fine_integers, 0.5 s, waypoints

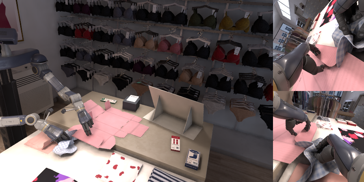R 654 -87 2, 25 47 -85, 97 -12 22, 0, tips 18 31 123, 27 49 125, 6 45 125, -10 43 56, -22 42 51. L 733 22 24, 34 10 -93, -77 60 -21, 47, tips 15 -19 123, 24 -80 126, 6 -81 125, -10 -40 65, -21 -39 58. Base. Camera 1460 -783 820, -40 82 -41, 88 46 7
65352,-8722,209,-20852,-19590,-7849,46,1846,3147,12326,2701,4853,12513,642,4532,12490,-980,4281,5590,-2195,4178,5071,73283,2186,2366,-12583,24821,-895,4658,1541,-1910,12330,2370,-8049,12551,644,-8086,12519,-955,-4030,6534,-2081,-3907,5850,0,0,0

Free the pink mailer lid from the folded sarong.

65371,-8983,-1654,-21562,-20547,-6662,0,1827,5757,11293,1878,3376,11811,393,3263,11675,-991,4303,5586,-2136,4119,5110,73386,2505,1446,-12620,24829,-794,5036,1514,-1426,12405,2359,-7938,12579,630,-8019,12524,-958,-4033,6552,-2054,-3909,5850,-2,4,2
